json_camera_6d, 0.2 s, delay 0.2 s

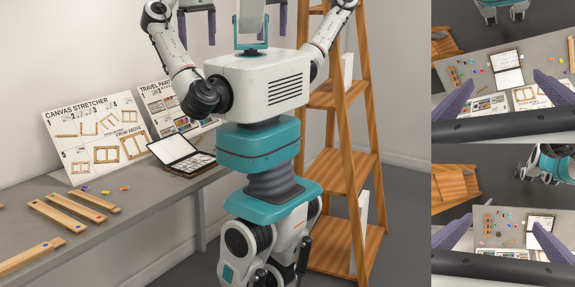R 218 -421 1785, 4 93 35, -71 28 -65, 128. L -62 -357 1663, 4 93 36, -71 28 -65, 128. Base. Camera 745, -4 -93 -35
{"right": {"position": [0.218, -0.421, 1.785], "rotation": [0.706, 0.224, -0.671, -0.707, 0.275, -0.652], "gripper": 0.128}, "left": {"position": [-0.062, -0.357, 1.663], "rotation": [0.708, 0.226, -0.670, -0.706, 0.277, -0.652], "gripper": 0.128}, "base": [0.000, 0.000, 0.000]}

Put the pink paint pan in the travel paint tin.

{"right": {"position": [0.218, -0.421, 1.784], "rotation": [0.706, 0.227, -0.670, -0.707, 0.275, -0.652], "gripper": 0.128}, "left": {"position": [-0.062, -0.357, 1.662], "rotation": [0.707, 0.227, -0.669, -0.706, 0.276, -0.652], "gripper": 0.128}, "base": [0.041, 0.003, 0.152]}
